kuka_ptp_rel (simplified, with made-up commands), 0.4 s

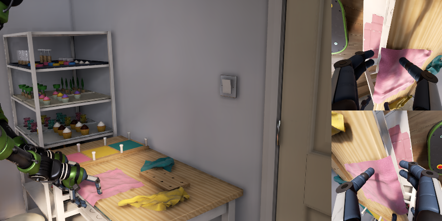R joints -37 -28 79 79 44 131, 330 -185 792, 50 -3 -87, -84 23 -49, 55, tips 0 -37 145, 12 36 147, -12 36 147. L joints -71 -11 68 -81 -66 -58, 330 7 791, 50 -1 -87, 86 10 50, 56, tips 0 37 145, 12 -36 146, -12 -36 146. Torso joints 802. Base. Camera -134 -1303 1383, 59 78 -21, 80 -60 -3

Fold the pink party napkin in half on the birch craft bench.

R: PTP_REL {A1 -0.50, A2 1.15, A3 -2.84, A4 -1.26, A5 0.71, A6 2.24}
R: GRIP(55.8)
L: PTP_REL {A1 0.10, A2 1.45, A3 -3.54, A4 -0.98, A5 0.39, A6 2.25}
L: GRIP(56.2)
